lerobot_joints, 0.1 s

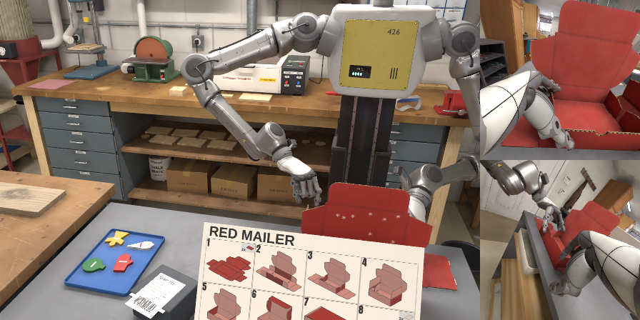R joints 38 69 -95 118 -47 -19 102, 416 -154 922, 17 23 -96, 57 77 29, 36, tips 13 15 134, 16 87 135, 7 47 80, -11 44 71. L joints 2 29 -49 107 -28 -37 109, 523 70 899, 33 -63 -70, -94 -32 -16, 104, tips 9 10 132, 25 -111 135, 10 -114 135, -11 -113 131. Torso joints 880. Base. Camera 1480 -56 1568, -86 -26 -43, -28 96 -1
{"right_j1.pos": 38.2, "right_j2.pos": 68.8, "right_j3.pos": -95.3, "right_j4.pos": 118.4, "right_j5.pos": -46.8, "right_j6.pos": -18.8, "right_j7.pos": 102.2, "right_grip.pos": 34, "right_thumb_x.pos": 12.7, "right_thumb_y.pos": 15.0, "right_thumb_z.pos": 134.0, "right_index_x.pos": 16.3, "right_index_y.pos": 87.0, "right_index_z.pos": 135.4, "right_middle_x.pos": 7.1, "right_middle_y.pos": 46.7, "right_middle_z.pos": 80.4, "right_ring_x.pos": -10.7, "right_ring_y.pos": 43.6, "right_ring_z.pos": 71.3, "left_j1.pos": 1.7, "left_j2.pos": 28.7, "left_j3.pos": -49.2, "left_j4.pos": 106.8, "left_j5.pos": -28.4, "left_j6.pos": -37.4, "left_j7.pos": 108.7, "left_grip.pos": 100, "left_thumb_x.pos": 8.8, "left_thumb_y.pos": 10.1, "left_thumb_z.pos": 132.4, "left_index_x.pos": 25.1, "left_index_y.pos": -110.6, "left_index_z.pos": 135.5, "left_middle_x.pos": 9.9, "left_middle_y.pos": -114.0, "left_middle_z.pos": 134.9, "left_ring_x.pos": -10.8, "left_ring_y.pos": -112.8, "left_ring_z.pos": 131.0, "t1.pos": 880.1, "forward.pos": 0.0, "left.pos": 0.0, "turn_left.pos": 0.0}

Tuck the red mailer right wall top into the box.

{"right_j1.pos": 23.6, "right_j2.pos": 70.0, "right_j3.pos": -73.2, "right_j4.pos": 112.6, "right_j5.pos": -53.5, "right_j6.pos": 2.1, "right_j7.pos": 100.8, "right_grip.pos": 37, "right_thumb_x.pos": 12.8, "right_thumb_y.pos": 13.4, "right_thumb_z.pos": 134.0, "right_index_x.pos": 16.3, "right_index_y.pos": 88.5, "right_index_z.pos": 135.4, "right_middle_x.pos": 7.1, "right_middle_y.pos": 46.7, "right_middle_z.pos": 80.5, "right_ring_x.pos": -10.7, "right_ring_y.pos": 43.6, "right_ring_z.pos": 71.4, "left_j1.pos": 2.2, "left_j2.pos": 28.8, "left_j3.pos": -49.6, "left_j4.pos": 106.2, "left_j5.pos": -26.6, "left_j6.pos": -37.0, "left_j7.pos": 109.0, "left_grip.pos": 88, "left_thumb_x.pos": 9.8, "left_thumb_y.pos": 6.1, "left_thumb_z.pos": 133.5, "left_index_x.pos": 25.2, "left_index_y.pos": -111.8, "left_index_z.pos": 135.2, "left_middle_x.pos": -7.1, "left_middle_y.pos": -99.3, "left_middle_z.pos": 135.9, "left_ring_x.pos": 1.3, "left_ring_y.pos": -107.9, "left_ring_z.pos": 131.1, "t1.pos": 880.1, "forward.pos": 0.0, "left.pos": 0.1, "turn_left.pos": 0.0}
